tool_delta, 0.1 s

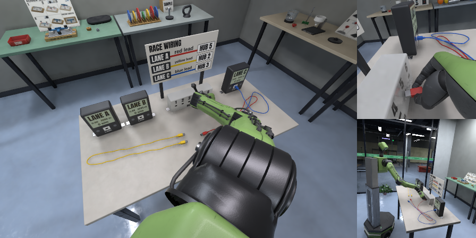R 159 668 691, -18 76 62, 97 3 24, 0, tips 5 37 122, 17 57 126, 7 45 63, -10 43 56. Base. Head -54 52. Camera 725, 0 78 62, 100 0 0

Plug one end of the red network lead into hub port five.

R498499497500500500501t510525490i504474487m500500500r500500501 B500500500
